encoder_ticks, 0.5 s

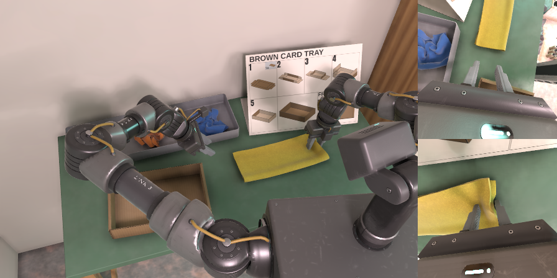R joints 81 8 -105 54 -68 8 -54, 618 -113 16, -2 12 -99, 20 -97 -12, 33. L joints 100 55 -117 103 -39 18 -116, 536 273 151, 12 -56 -82, -98 -21 0, 36. Torso joints 803. Base. Camera -242 295 1203, 61 -2 -79, -6 -100 -2
2969,2135,856,2657,1278,2137,1432,33,3187,2673,714,3219,1602,2257,730,36,803,0,0,2048

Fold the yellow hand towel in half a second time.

2961,2143,869,2657,1291,2154,1423,18,3187,2672,714,3217,1602,2257,730,36,803,0,0,2048
